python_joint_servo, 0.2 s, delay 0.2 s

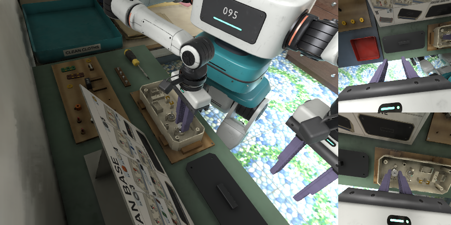R joints 93 4 -92 94 -87 88 -71, 379 57 47, 0 0 -100, -33 -95 0, 24. L joints 114 64 -94 98 103 -106 16, 438 360 189, 0 0 -100, -33 -94 0, 50. Torso joints 282. Base. Camera 765 289 583, -54 -40 -74, -67 74 9
right.servo_j([1.630, 0.068, -1.610, 1.643, -1.513, 1.532, -1.237])
right.gripper.move(0.024)
left.servo_j([1.990, 1.111, -1.636, 1.704, 1.799, -1.851, 0.283])
left.gripper.move(0.050)
torso.move(0.282)
base.move(0.000, 0.000, 0.000)

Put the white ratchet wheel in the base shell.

right.servo_j([1.616, 0.068, -1.623, 1.645, -1.528, 1.518, -1.235])
right.gripper.move(0.000)
